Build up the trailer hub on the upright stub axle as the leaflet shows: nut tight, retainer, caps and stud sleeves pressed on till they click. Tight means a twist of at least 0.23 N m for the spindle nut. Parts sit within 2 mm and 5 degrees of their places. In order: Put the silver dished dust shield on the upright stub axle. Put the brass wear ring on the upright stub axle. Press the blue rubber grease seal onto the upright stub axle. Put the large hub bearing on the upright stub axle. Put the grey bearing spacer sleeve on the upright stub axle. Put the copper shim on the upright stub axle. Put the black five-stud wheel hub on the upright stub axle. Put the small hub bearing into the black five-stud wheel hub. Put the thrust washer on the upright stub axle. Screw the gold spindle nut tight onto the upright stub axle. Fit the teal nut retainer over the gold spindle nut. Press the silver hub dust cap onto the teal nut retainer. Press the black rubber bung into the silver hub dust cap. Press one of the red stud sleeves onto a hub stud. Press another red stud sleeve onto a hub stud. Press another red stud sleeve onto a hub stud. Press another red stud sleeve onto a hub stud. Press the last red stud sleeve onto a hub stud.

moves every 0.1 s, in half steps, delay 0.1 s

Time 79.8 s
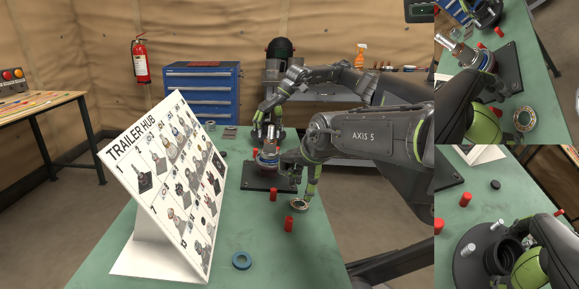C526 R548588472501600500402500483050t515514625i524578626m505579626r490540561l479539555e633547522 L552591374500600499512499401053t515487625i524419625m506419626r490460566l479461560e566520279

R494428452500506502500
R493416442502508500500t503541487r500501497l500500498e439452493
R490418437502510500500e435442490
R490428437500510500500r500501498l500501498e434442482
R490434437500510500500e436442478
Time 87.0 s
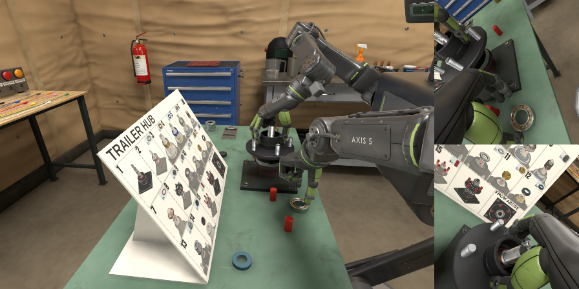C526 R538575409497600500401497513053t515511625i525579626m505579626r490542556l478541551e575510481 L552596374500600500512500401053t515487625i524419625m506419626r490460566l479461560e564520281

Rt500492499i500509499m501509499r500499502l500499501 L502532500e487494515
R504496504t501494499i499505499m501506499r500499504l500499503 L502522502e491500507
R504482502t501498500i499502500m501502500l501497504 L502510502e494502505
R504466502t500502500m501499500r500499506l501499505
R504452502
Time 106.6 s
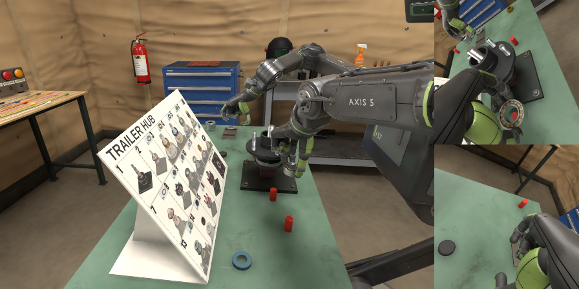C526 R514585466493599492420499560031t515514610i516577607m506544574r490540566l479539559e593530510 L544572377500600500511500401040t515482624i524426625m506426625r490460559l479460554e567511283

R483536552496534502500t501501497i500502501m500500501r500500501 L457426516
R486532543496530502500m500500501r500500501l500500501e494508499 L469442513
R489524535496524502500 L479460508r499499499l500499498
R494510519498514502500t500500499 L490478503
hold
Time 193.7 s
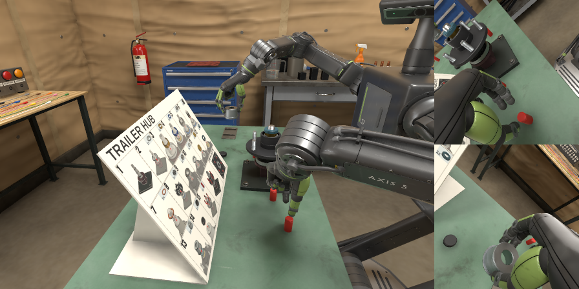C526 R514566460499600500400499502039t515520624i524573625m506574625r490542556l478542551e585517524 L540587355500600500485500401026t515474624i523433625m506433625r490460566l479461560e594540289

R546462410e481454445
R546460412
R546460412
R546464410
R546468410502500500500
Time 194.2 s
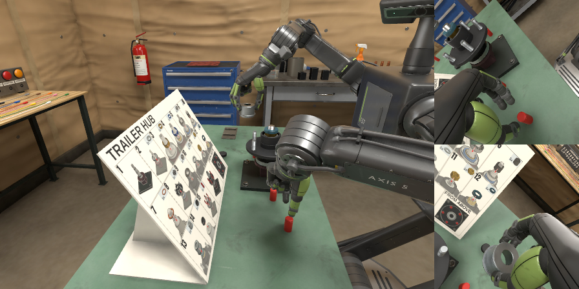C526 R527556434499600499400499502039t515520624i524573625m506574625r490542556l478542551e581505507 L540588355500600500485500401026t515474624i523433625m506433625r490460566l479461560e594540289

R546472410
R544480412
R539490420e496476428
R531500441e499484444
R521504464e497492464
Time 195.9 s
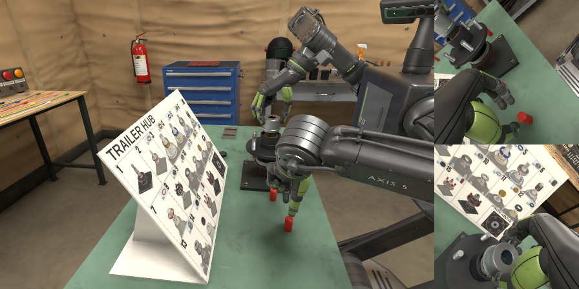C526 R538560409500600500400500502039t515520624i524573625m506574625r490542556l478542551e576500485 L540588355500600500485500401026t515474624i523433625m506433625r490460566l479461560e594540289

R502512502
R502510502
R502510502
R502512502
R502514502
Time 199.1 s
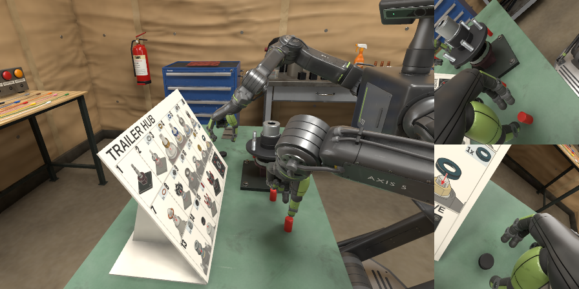C526 R503590445502600501404502527053t515513624i524580625m506581625r490540566l478539559e568521502 L540587355500600500485500401026t515474624i523433625m506433625r490460566l479461560e595540289

R502504502
hold
hold
R502512500t500505500i500495500m501495500
R502528498498500502500
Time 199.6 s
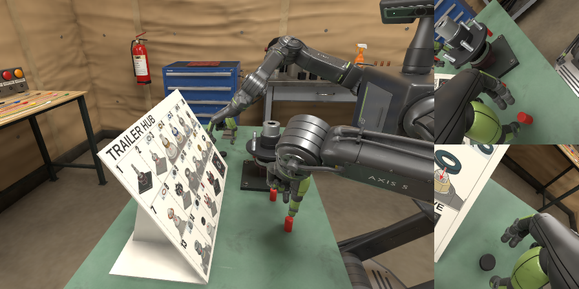C526 R503592445501600501404501527051t515514624i524579625m506580625r490540566l478539559e568522502 L540587355500600500485500401026t515474624i523433625m506433625r490460566l479461560e594540289

R502538498t500505500i500495500m500495500
R502540500500502502500t500504500i500497500m500496500
R502534500t501500500i500501500m499500500
R502522500t501508499i499496500m500496499r500500499
R502510502t500502500i500499500m500499500r499500500
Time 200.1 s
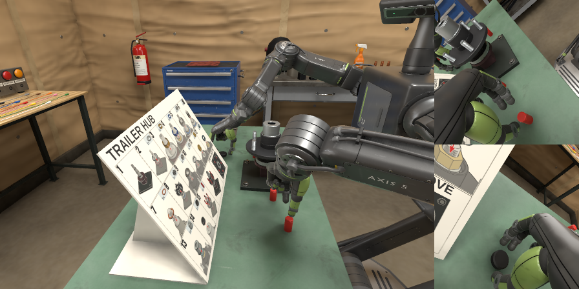C526 R503602444500600500404500528040t515520624i524574625m506574625r490540566l478539559e565527501 L540588355500600500485500401026t515474624i523433625m506433625r490460566l479461560e594540289

Rt500509499i499495500m500495499r500500499
Rt500498501i500501501m500501501r500500501
Rm500501501
Rt500496501
Rt500504500i500493500m500495500
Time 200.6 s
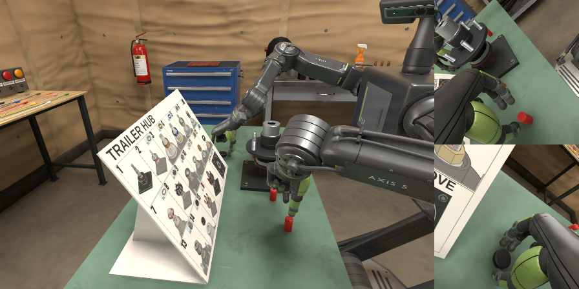C526 R503603445500600500404500528037t515521625i523573626m506573626r490540566l478539559e565527501 L540587355500600500485500401026t515474624i523433625m506433625r490460566l479461560e594540289

hold
Rt500506500i500493500m500495500
Rt500505500i500493499m500495500
Rt500499500i500498499m500495500
Rm500495500
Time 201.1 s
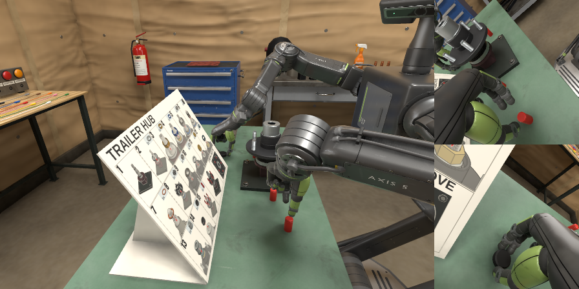C526 R503602445500600500404500528025t515525625i524565626m506565626r490540566l478539559e565527501 L540587355500600500485500401026t515474624i523433625m506433625r490460566l479461560e594540289

Rt500506499i500497499m500499499r500500499
Rt501512498i500494499m500499499r500500497l501500499
Rt501512497l501500497
Rt501510498i499494499m500497499r500500497
R502490502r500500497l501500497
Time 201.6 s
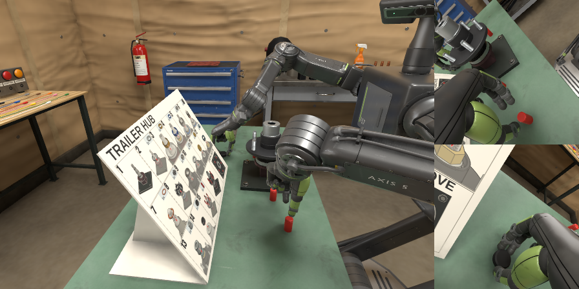C526 R503602445500600500404500528023t515527624i525564626m506566626r490540563l479539557e565527501 L540587355500600500485500401026t515474624i523433625m506433625r490460566l479461560e594540289

R502476502r500500497
R504456500r500500497l500500498
R508438495i499493498m500496498r500500497l500500498
R513424491
R522414482498498500500t501510498r500501497l500501498
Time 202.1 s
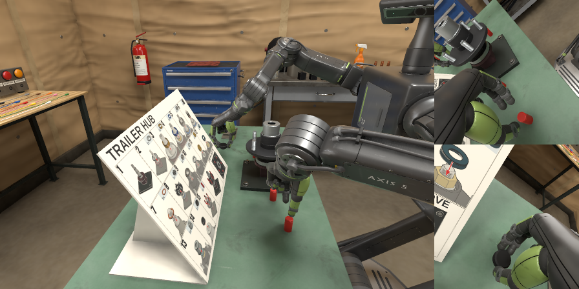C526 R504590443500600500404500528023t515527625i524564626m506565625r490540559l479539553e568521501 L540587355500600500485500401026t515474624i523433625m506433625r490460566l479461560e594540289

R530412473m500497499
R535414467
R541418462r499501499l500501499e518450474
R544422458
R550426455
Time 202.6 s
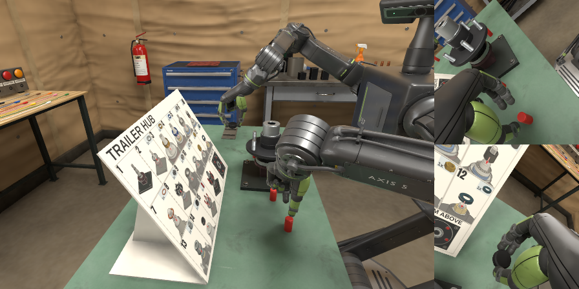C526 R514567434500600499404500527023t515527625i524564626m507565625r490541557l478541551e573508497 L540587355500600500485500401026t515474624i523433625m506433625r490460566l479461560e594540289

R554434451t502510497r500502499l500501499
R557446447
R563462440
R565478438
R561490442t502511498i498492498
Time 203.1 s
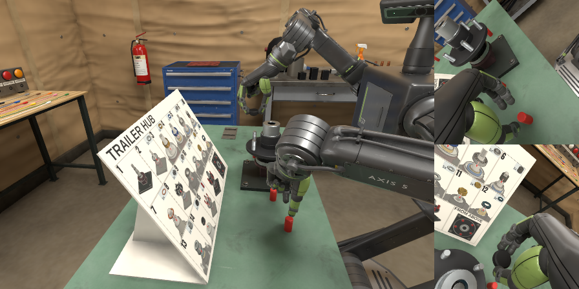C526 R530555418500600500404500527023t515527624i524564626m507565625r490543556l478542551e577499486 L540587355500600500485500401026t515474624i523433625m506433625r490460566l479461560e594540289

R550498453t502512498m500496499
R537504469
R523504484t502513497
R510502495
hold
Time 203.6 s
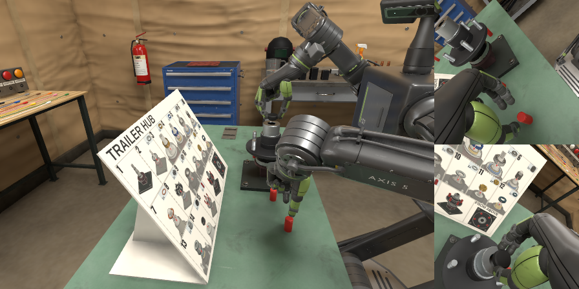C526 R539556410500600499404500527023t515527625i524564626m507565625r490543556l478542551e577497480 L540587355500600500485500401026t515474624i523433625m506433625r490460566l479461560e594539289

hold
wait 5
R502500502
R500504502
R498508500
R500508500
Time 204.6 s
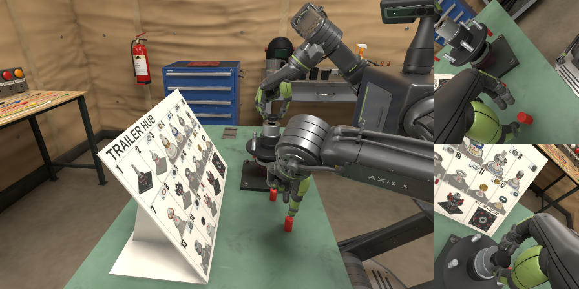C526 R538556410500600499404500527023t515527625i524564626m507565625r490543556l478542551e577498480 L540587355500600500485500401026t515474624i523433625m506433625r490460566l479461560e594539289

R500508502
R500508502
R502506502
R502498502
hold
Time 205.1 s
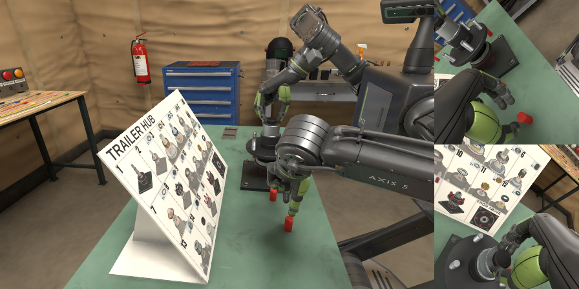C526 R538558409500600499404500527023t516527625i524564626m507565625r490543556l478542551e576498479 L540587355500600500485500401026t515474624i523433625m506433625r490460566l479461560e594539289

hold
hold
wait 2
R502496502t501509498i499494498m500497499
Rt500503500i500498500m500499500
R502494502t500499500i500501500m500501500
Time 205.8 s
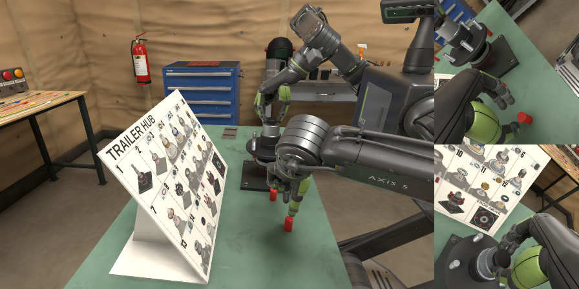C526 R538558409500600499404500527024t515526625i524565626m507565625r490543556l478542551e576498479 L540587355500600500485500401026t515474624i523433625m506433625r490460566l479461560e594539289

R502494502t500497500i500503500m500504500
R502486502t500496500i500505500m500505500
R502480502
Rt500499500i500504500m500501500r500498504l500499503
Rt500501499i500501499r500499503
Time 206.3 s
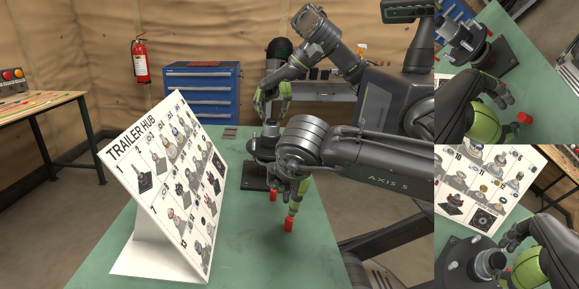C526 R538555409500600499404500527033t515522625i524570626m507570626r490543557l478541551e577497479 L540587355500600500485500401026t515474624i523433625m506433625r490460566l479461560e594539289

Rr500498507l501498506
R502498502r500500504l501499503
Rt500505500i500495500m500494500r500499506l501499505
Rt500504500r500499504
Rt500504500i500495500m500494499
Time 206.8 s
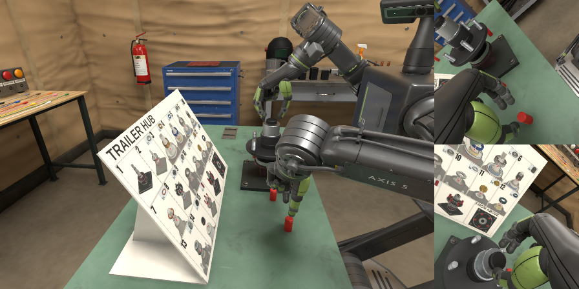C526 R538555409500600499404500527025t515526624i524567625m507565626r490540565l479539558e577497479 L540587355500600500485500401026t515474624i523433625m506433625r490460566l479461560e594539289

Rt500504500i500495500m500494500l500500501
Ri500495500m500495500
Rt499503500i500495500m500495500
Rt499504500i500495500m500494500
Ri500495500m500495500
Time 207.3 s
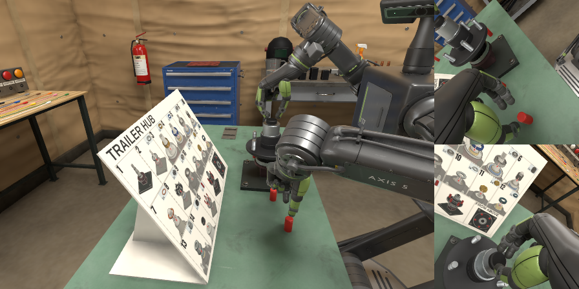C526 R538555409500600499404500527012t515531624i524559626m507557625r490540566l479539559e577497479 L540587355500600500485500401026t515474624i523433625m506433625r490460566l479461560e594539289

Rt500504500i500494500m500494500
R500498504t500504500i500494500m500495500
Rt500504500i500494500
R502498502t500504500
Rt500504500
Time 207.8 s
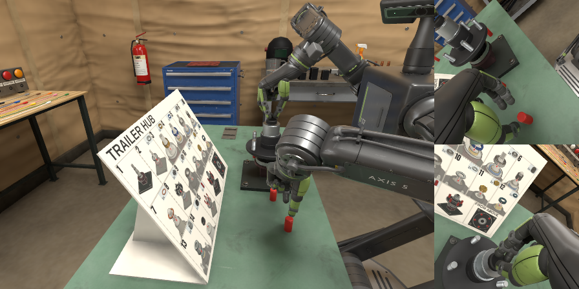C526 R538555409500600499404500527000t515537624i524551626m507551626r490540566l479539559e577497480 L540587355500600500485500401026t515474624i523433625m506433625r490460566l479461560e594539289

R502498502t500504500
Rt500505500
Rt500502499i499499499m499499499
Rt501506498i499497499m499497498r500500498l500500499
Rt500504498i499498499r500500497l500500497
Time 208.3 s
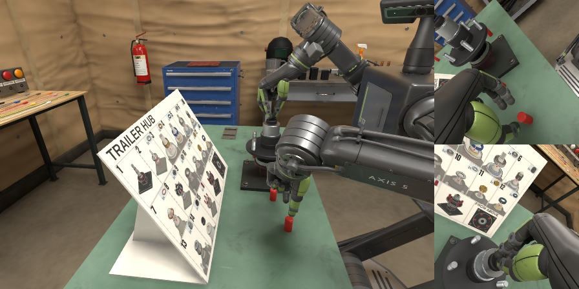C526 R538555409500600499404500527000t515541624i524550625m506550625r490540566l479539559e577497480 L540587355500600500485500401026t515474624i523433625m506433625r490460566l479461560e594539289

R500498502m500498499r500500497
Rr500500497l501501497
Rr500501498
Rr500501498
R502500502
R502506502
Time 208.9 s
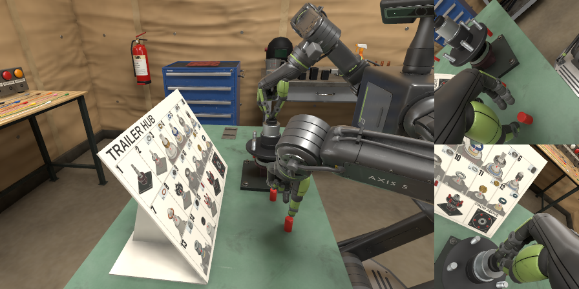C526 R537555409500600499404500527000t515541624i523550625m506550625r490541561l479540555e577497480 L540587355500600500485500401026t515474624i523433625m506433625r490460566l479461560e594539289

R502512504
R502514504
R502520504t501507498i499497499m500497499
R502522502t501511497i499495498m500495498r500501498l500500498
Rr500500497
